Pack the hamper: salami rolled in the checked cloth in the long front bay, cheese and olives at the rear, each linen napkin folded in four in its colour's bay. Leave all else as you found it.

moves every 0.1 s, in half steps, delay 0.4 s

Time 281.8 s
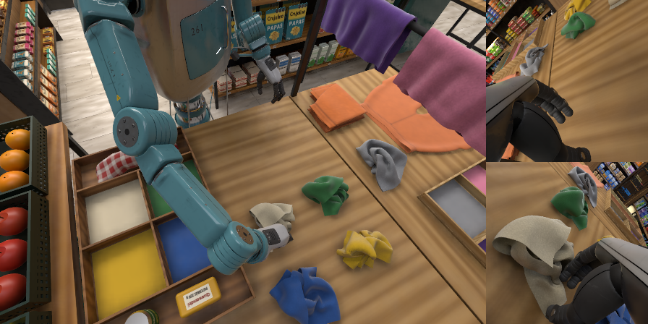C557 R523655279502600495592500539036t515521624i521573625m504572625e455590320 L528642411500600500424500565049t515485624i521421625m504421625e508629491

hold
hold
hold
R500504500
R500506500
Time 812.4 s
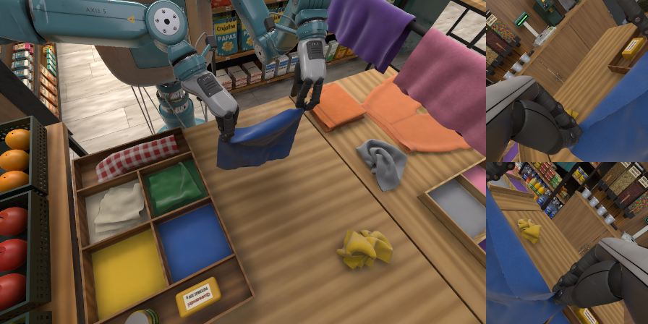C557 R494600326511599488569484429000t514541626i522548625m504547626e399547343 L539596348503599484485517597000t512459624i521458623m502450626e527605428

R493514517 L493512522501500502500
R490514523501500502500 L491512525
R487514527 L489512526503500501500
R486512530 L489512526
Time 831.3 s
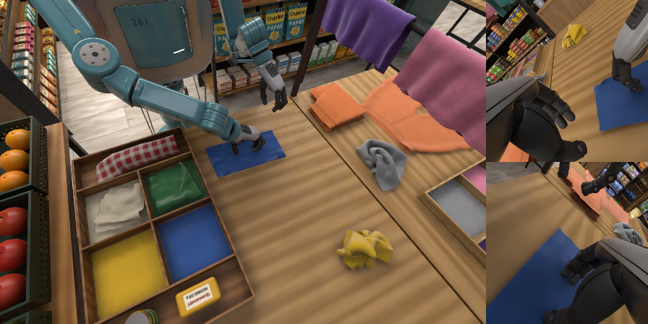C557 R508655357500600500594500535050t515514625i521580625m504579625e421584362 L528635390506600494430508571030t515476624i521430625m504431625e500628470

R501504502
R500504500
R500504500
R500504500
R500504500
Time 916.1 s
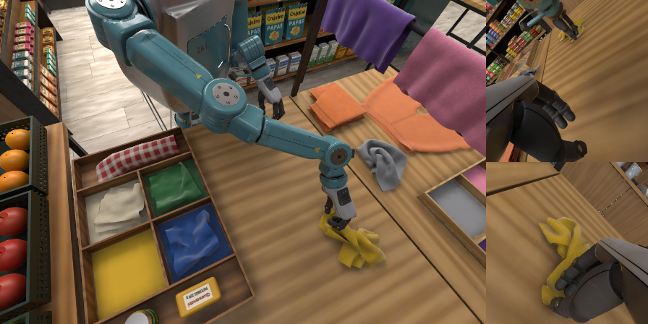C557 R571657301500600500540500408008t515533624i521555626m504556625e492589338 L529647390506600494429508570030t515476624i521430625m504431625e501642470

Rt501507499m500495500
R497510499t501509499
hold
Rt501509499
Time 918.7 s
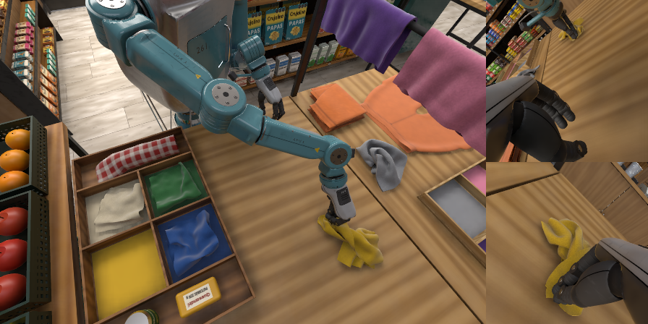C557 R571657301500600500539500408000t515543625i522548625m506545624e491589337 L529647390506600494429508570030t515476624i521430625m504431625e501642470

R499478503
R498478501
R499478503
R497480504
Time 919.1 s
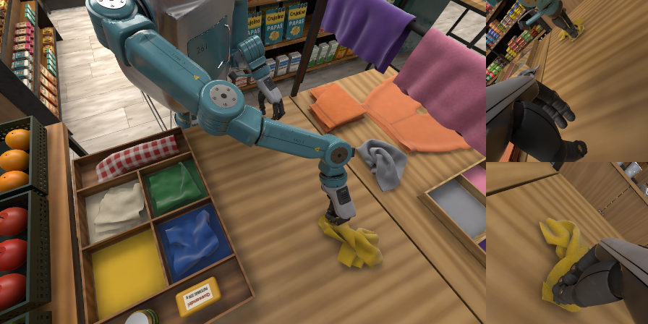C557 R570655301500600500539500408000t515543625i522548625m506545624e490588335 L529647390506600494429508570030t515476624i521430625m504431625e501642470

R498484501t500500499i499502500m498505501
R498488501
R501492502i499501500
Rt502515494i499490496m500498498
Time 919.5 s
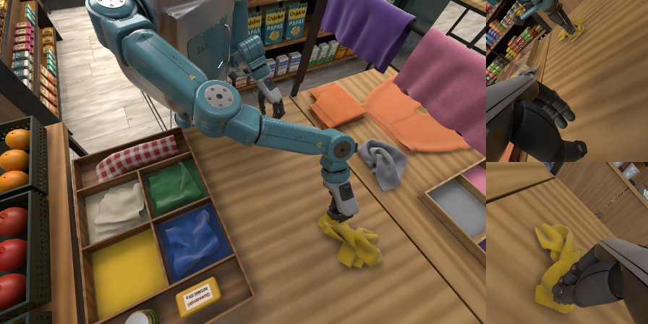C557 R570650302500600500539500408000t515543625i522548625m506545624e488586332 L529647390506600494429508570030t515476624i521430625m504431625e501642470

R500500500t503522491i498486494m500495497
Rt503522491i498486494
Rt503520492
Rt504516494i500488495m501496498
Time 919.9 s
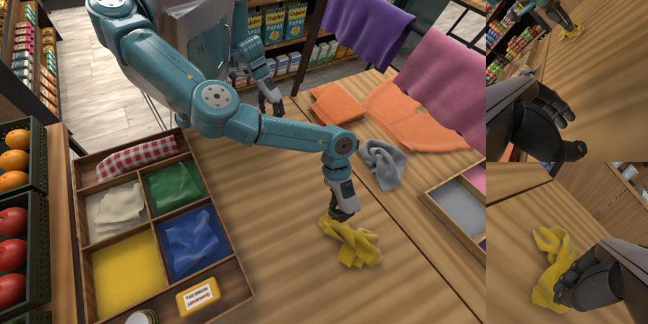C557 R570648302500600500539500408000t514543624i522551626m504549625e488585331 L529647390506600494429508570030t515476624i521430625m504431625e501642470

Rt503512495i499490496m501497499
Rt503511496i498491497
Rt502512495i498491496
Rt502510496i499491496m500498498
Rt502509497i499493497m500498499
Rt503515494i498489496m501496498
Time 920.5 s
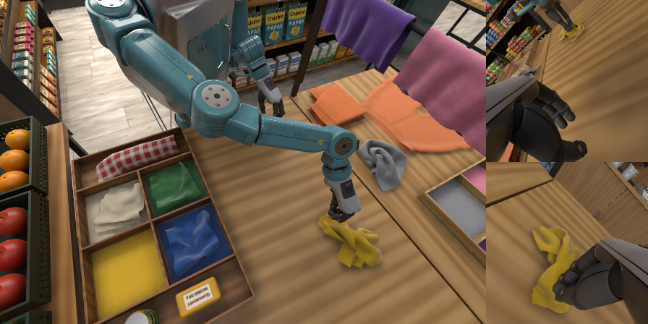C557 R570648302500600500539500408000t514545624i522551626m504549625e488585331 L529647390506600494429508570030t515476624i521430625m504431625e501642470

Rt503518493i498487495m501495498
Rt503514494i499489495m501496498
Rt503510497i500492497m500498499
R502502499497502499500t502504498i500497498m500502499
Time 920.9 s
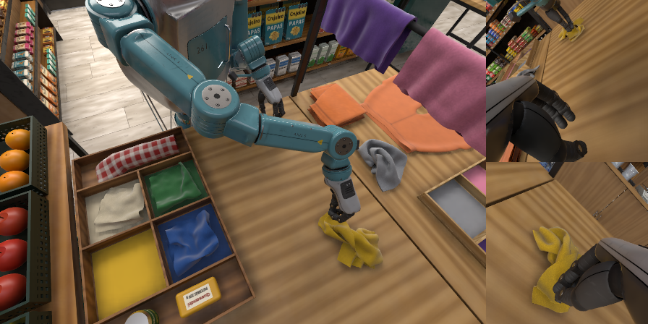C557 R570648302500600500539500408000t514544624i521551626m504549625e488585331 L529647390506600494429508570030t515476624i521430625m504431625e501642470

R503502496492508497500t501491500i500509500m499513501
R505504497487514496500t501479501i500517501m500518502
R507506496481520494500t501479501i501518500m500519501
R505508497479522495500i500513499
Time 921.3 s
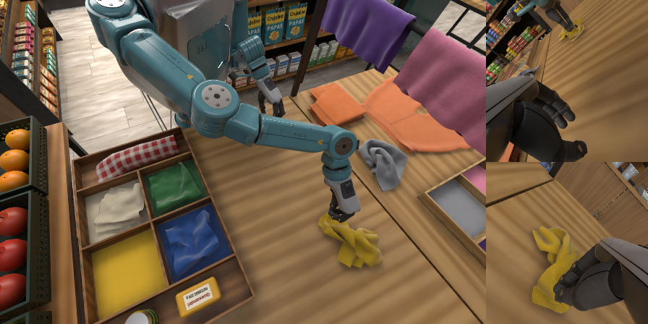C557 R570648302500600500539500408000t514544624i521551626m504549625e488585331 L529647390506600494429508570030t515476624i521430625m504431625e501642470

R504510498479522495500i500506499
R502512499484516495500
R503510501492508497500
R500510500t500499500
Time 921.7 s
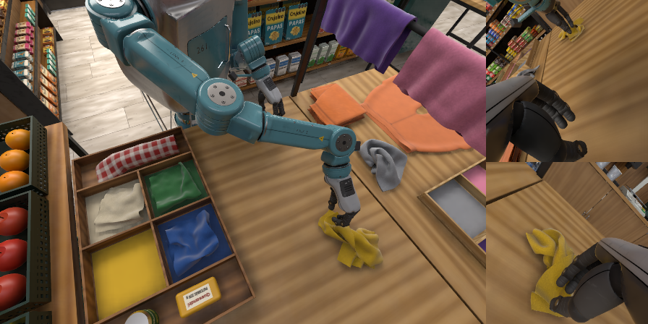C557 R571649300503599489528489405028t515526625i522568626m504569626e492587337 L529647390506600494429508570030t515476624i521430625m504431625e501642470

R500512500
R501514497
R500512496
R502508495
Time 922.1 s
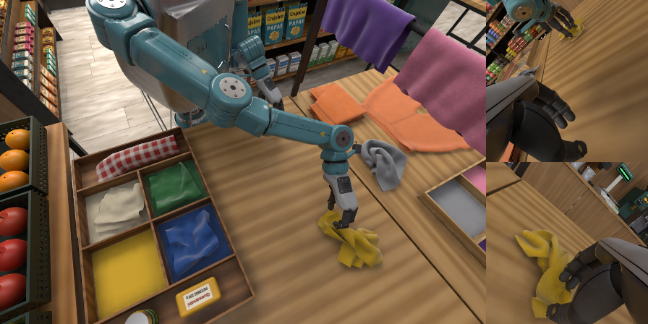C557 R572651300504598480518479404035t515522625i521572625m504572626e495589343 L529647390506600494429508570030t515476624i521430625m504431625e501642470

R501504493
hold
hold
hold
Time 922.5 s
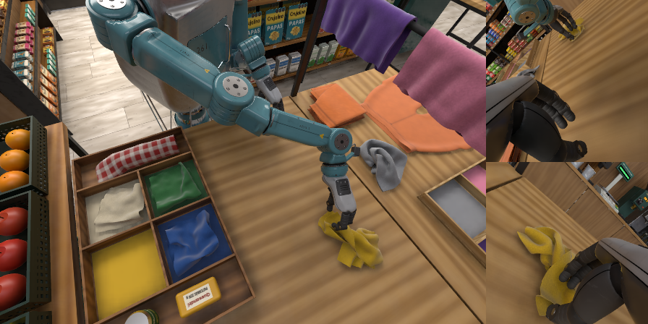C557 R572654299503598480518480404035t515522625i521572625m504572626e496590345 L529647390506600494429508570030t515476624i521430625m504431625e501642470

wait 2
R500502500
R499504498
R500506500
R502504499
R502504499
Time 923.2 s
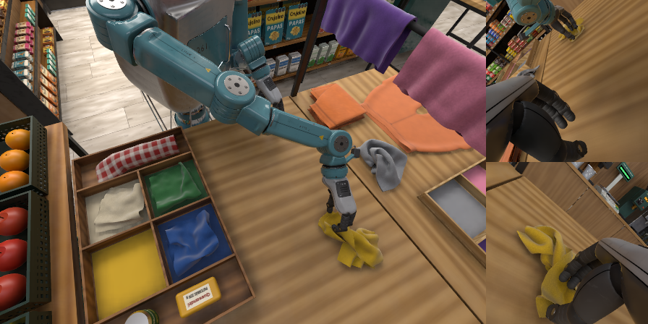C557 R572654298504598480518479404035t515522625i521572625m504572626e496590347 L529647390506600494429508570030t515476624i521430625m504431625e501642470

R499506498
R499506498
R499508498
hold
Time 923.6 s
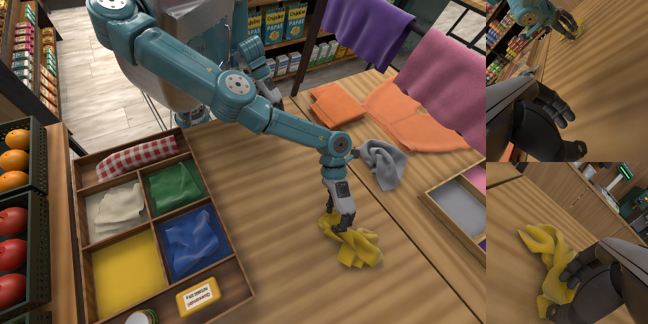C557 R572655298504598480518479404035t515522625i521572625m504572626e497591349 L529647390506600494429508570030t515476624i521430625m504431625e501642470

hold
hold
Rt501499500
hold
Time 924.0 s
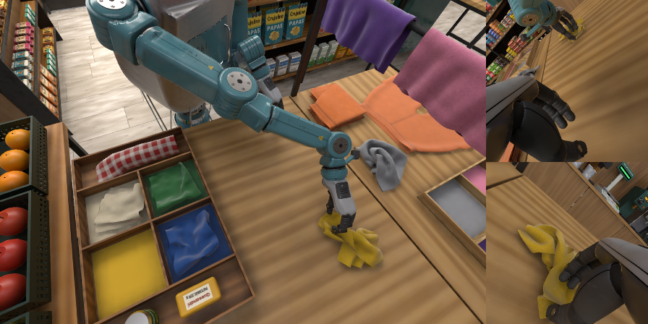C557 R572655298504598480518479404035t515522624i521572625m504572626e498591351 L529647390506600494429508570030t515476624i521430625m504431625e501642470

hold
R498506501
R497506504m500499499
R497506506
R495506512
R494508514
R492508515t501496500
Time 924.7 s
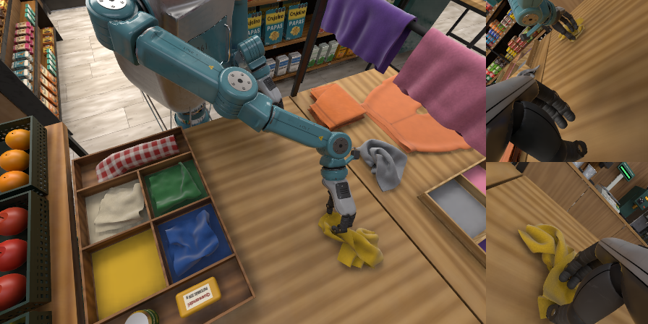C557 R572655298504598480518480404035t515522624i521572625m504572626e498591351 L529647390506600494429508570030t515476624i521430625m504431625e501642470

R491508518t500495501m500501501
R492508520t500494501
R492510520t499493501
R492512520
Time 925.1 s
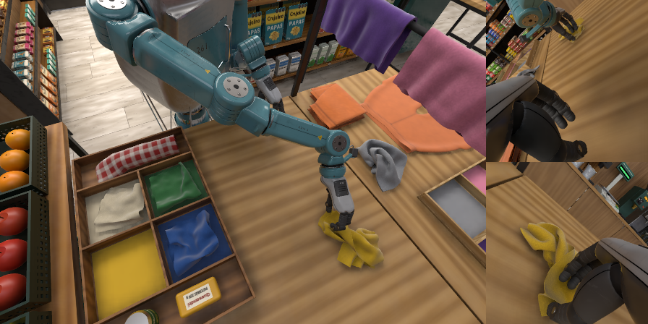C557 R571656300504598480518479404032t516525624i521572625m504571625e495591345 L529647390506600494429508570030t515476624i521430625m504431625e501642470

R491512521t499492501
R491512521t499491502
R492512520t499490502
R492512520t499489502
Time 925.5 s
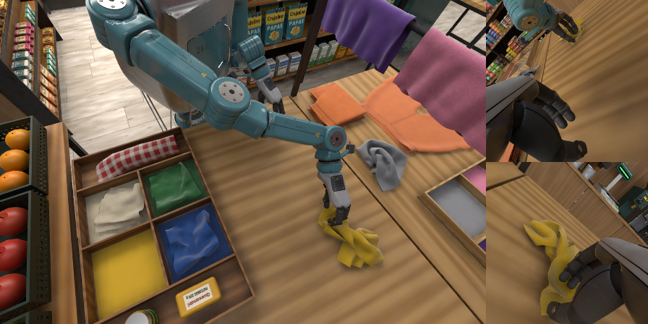C557 R570656304504598480518479404032t516525624i521572625m504572626e493592342 L529647390506600494429508570030t515476624i521430625m504431625e501642470

R493512517t499488501
R493514513
R494514510t498488501
Rt498488501
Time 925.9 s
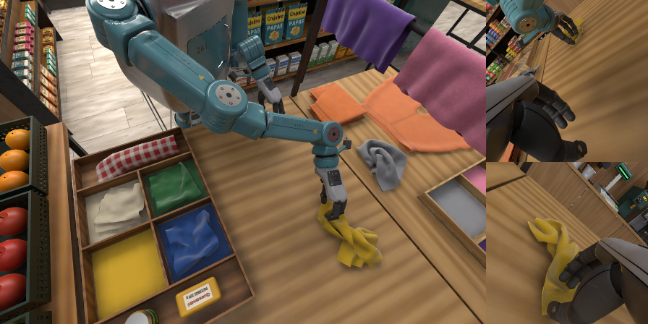C557 R569656308504598480518479404032t516525624i521572625m504572626e492592340 L529647390506600494429508570030t515476624i521430625m504431625e501642470

hold
Rt498487502
hold
hold
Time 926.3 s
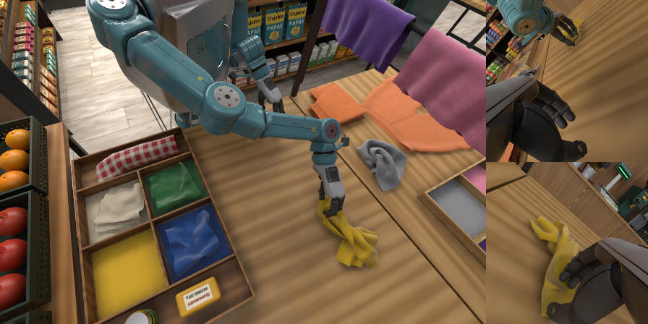C557 R568656310504598480518479404033t516524624i521572625m504572626e491592339 L529647390506600494429508570030t515476624i521430625m504431625e501642470

R496514502505500502500t499487501
R496514502508500503500
R498514501511500503500
R498512501511502503500t499489500
R498512501511500503500t499490500
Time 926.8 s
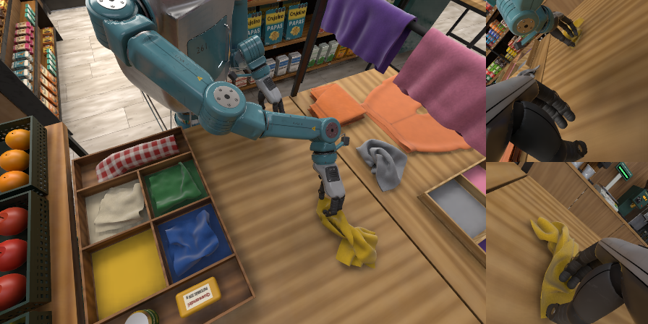C557 R568655310504598480518480404035t515523625i521572625m504572626e491592338 L529647390506600494429508570030t515476624i521430625m504431625e501642470

R498510501509500504500t499492500
R498510501510500502500t500502500i500499500m500499500
R500510500510500502500t501514498i499494499m500496499
R499510498510500502500t503524495i499489497m500493498
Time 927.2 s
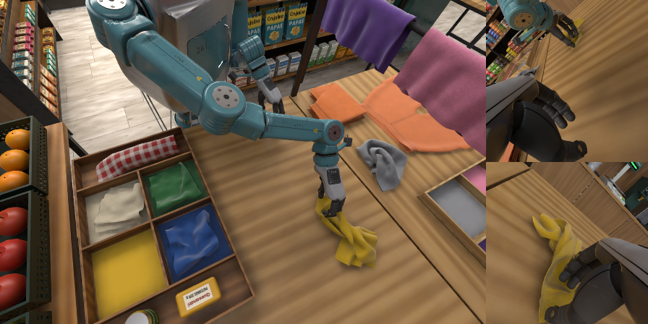C557 R568656310502599488517488402040t514517625i521572625m504572626e491591338 L529647390506600494429508570030t515476624i521430625m504431625e501642470

R499508498508500503500t503526494i499487497m500492498
Rt501513497i500493499m500495499
Rt500500501i500499501
R500504500t499494503i500502502m500499501
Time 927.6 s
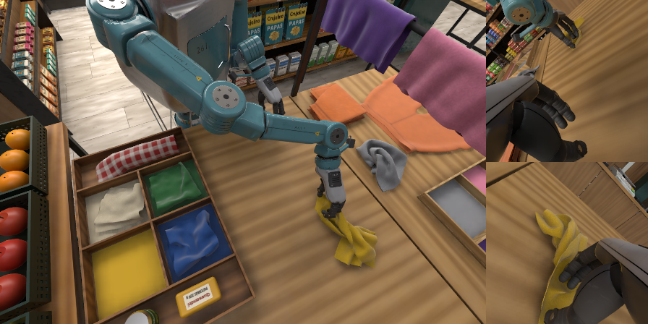C557 R568656310501600496517496402032t514522624i521568625m504570625e492591339 L529647390506600494429508570030t515476624i521430625m504431625e501642470

R500508500t499493502i500502501
Rt499495502m500499501
R498510501i501502501
Rt500496502m500500501
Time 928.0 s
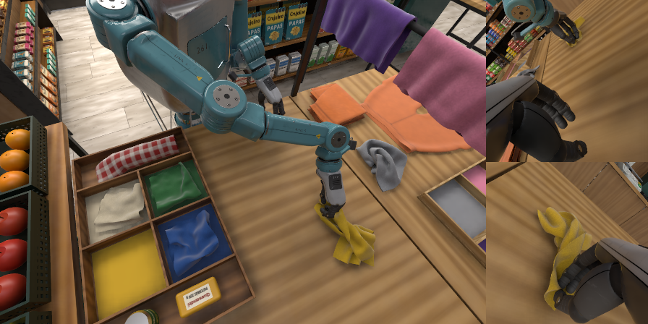C557 R568657310500600499517499402008t516538621i520560623m504564623e492591339 L529647390506600494429508570030t515476624i521430625m504431625e501642470

R498510501
Rt500495501m500500501
R499508503
hold
hold
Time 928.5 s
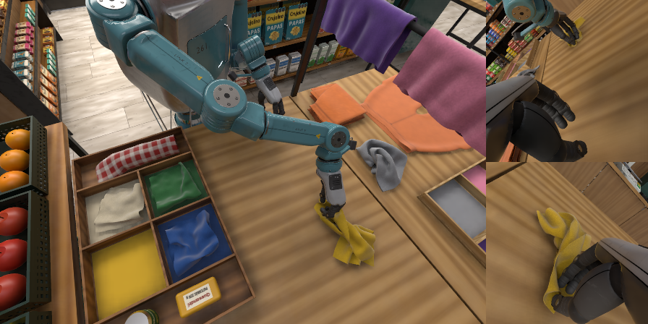C557 R568657310500600498517498402012t516535623i521561625m504562624e492591339 L529647390506600494429508570030t515476624i521430625m504431625e501642470

hold
Rt500502500i500498500m500498500
Rt500506499i499496499m500497500
Ri499496499
Ri500497499m500498500
Rt500503499i500497499
Rm500499500
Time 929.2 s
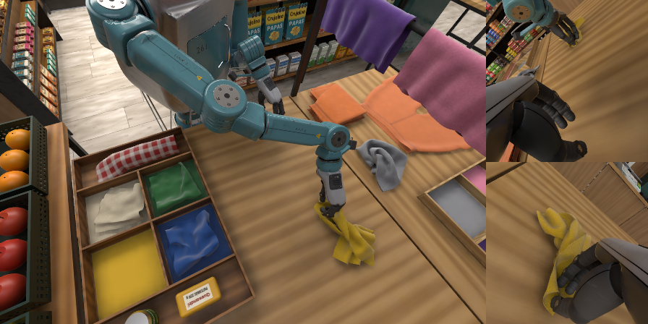C557 R568657310500600498517498402012t515534623i521560625m504561624e492591339 L529647390506600494429508570030t515476624i521430625m504431625e501642470

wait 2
R500508500
hold
R498508501m500500501
hold
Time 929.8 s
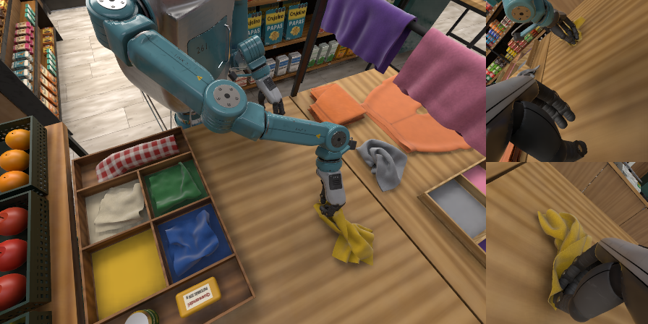C557 R568657310500600498517498402003t516539622i521556623m504558623e492591339 L529647390506600494429508570030t515476624i521430625m504431625e501642470

hold
Rt501504499i500497499m500499500
Rt501512496i500492497m500497499
Rt502516494i500489496m500495499
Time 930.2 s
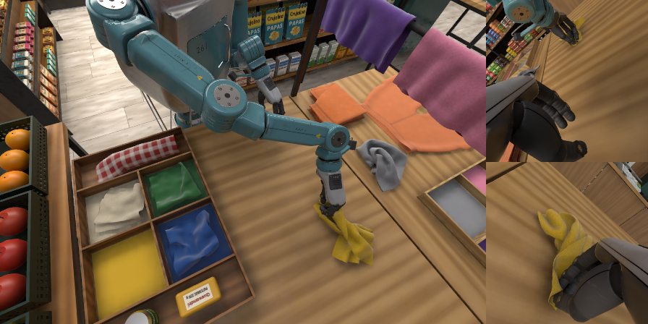C557 R568657310500600498517498402002t516539622i521556623m504557623e492591339 L529647390506600494429508570030t515476624i521430625m504431625e501642470

Rt502516494i499489496m500495499
Ri499488496
Rt502517493i499487495m500496499
hold
Rt502518493i499486495m501495499
hold
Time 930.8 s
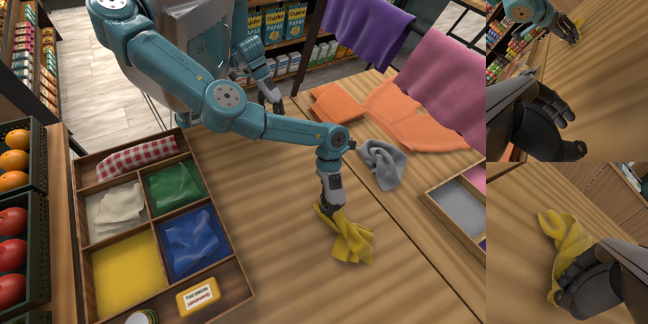C557 R568657310500600498517498402000t515542622i521555624m504553623e492591339 L529647390506600494429508570030t515476624i521430625m504431625e501642470

Rt503519492
Rt503520491i498485494m500494497
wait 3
R499500498
R497496499
R496488497i501484493
R496478497
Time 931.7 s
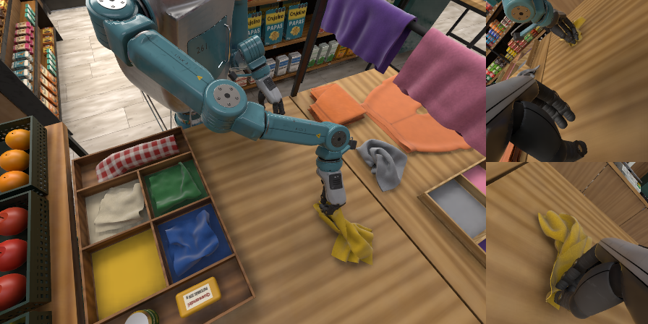C557 R568657310500600498517498402000t514541622i519554625m504552623e492591339 L529647390506600494429508570030t515476624i521430625m504431625e501642470

R500472500t503521491
R499470498
R499472498i496487494m500494498
R499474498
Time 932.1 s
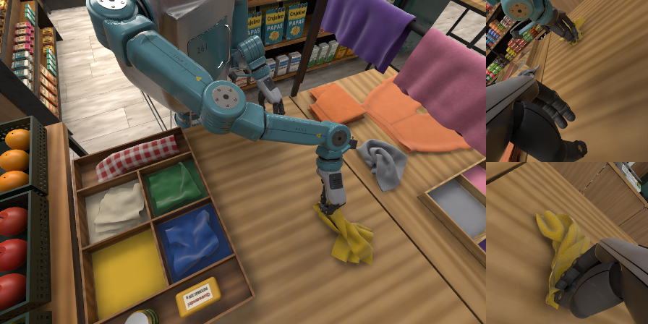C557 R567655310500600499517499402000t515542622i522553625m504552623e491590338 L529647390506600494429508570030t515476624i521430625m504431625e501642470

R502474499
R500474500i496486494m501494497
R500478500
R500484500t504520491
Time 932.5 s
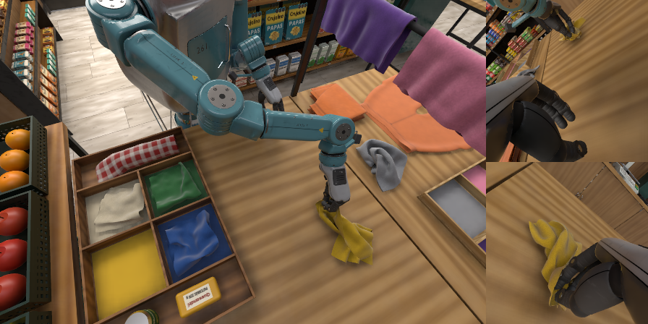C557 R567649310500600499517499402000t514543622i524552624m504552624e490588335 L529647390506600494429508570030t515476624i521430625m504431625e501642470

hold
Rm500494497
hold
R500500500
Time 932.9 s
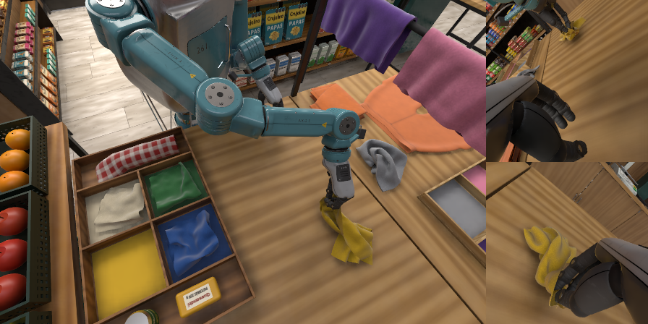C557 R567644309500600499517499401000t514543622i524552625m504551624e490585333 L529647390506600494429508570030t515476624i521430625m504431625e501642470

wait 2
R500494500 L500494500
R500478500e495506516 L500480500e498482501
R500458500499500498500e494504532 L500464500e497462504
R498452501e496492540 L498454501499500498500e497452504
R497456499e502484542 L498454501e498454501
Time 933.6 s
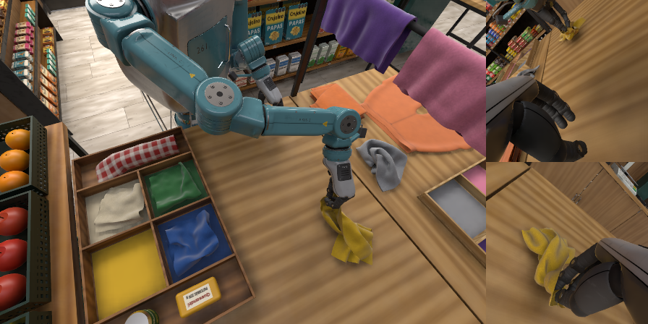C557 R567643309500600499517499401000t514543623i524552625m503551624e490585333 L529647390506600494429508570030t515476624i521430625m504431625e501642470

R499468498e503478546 L500462500e497456504
R500482500e506484542 L502476499501500502500e498466505
R501496502498500501500e506498529 L501494502
R500504500e504506512
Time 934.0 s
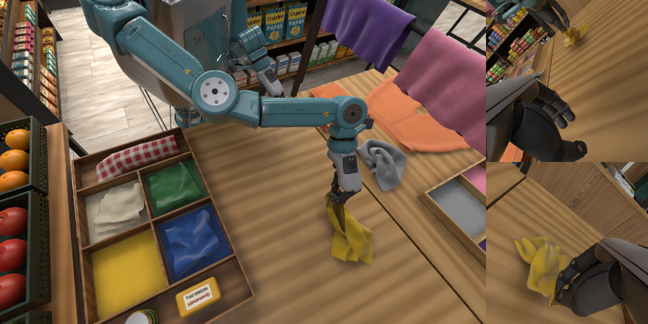C557 R567633309501600499517499401000t514543623i524552625m503551624e489583341 L529637390507600494429509570030t515476624i521430625m504431625e501633470

R502502499500500500500e501506502
L499498498
R500498500
hold
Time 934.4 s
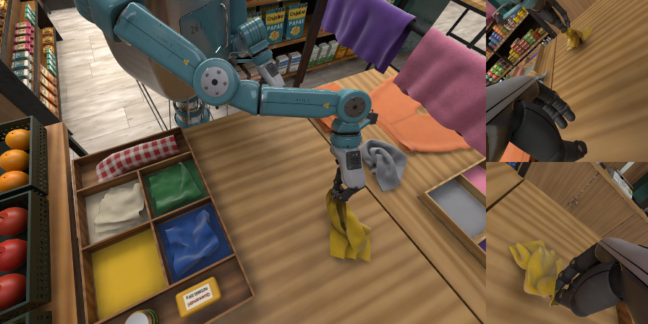C557 R567631309500600498517499401000t514543623i524552625m503551624e490582347 L529635390506600495429508570030t515476624i521430625m504431625e501629471

hold
R497490499
R493480499498498501500
R487472500
R484464499499498498500
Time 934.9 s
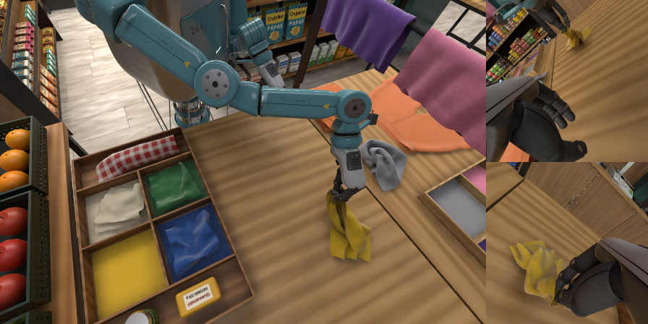C557 R567631309500600499517499401000t514543623i524552625m503551624e490582347 L529635390506600494429508570030t515476624i521430625m504431625e501629470

R482460500499498498500
R482460500498496501500
R482460500
R480460501498498501500
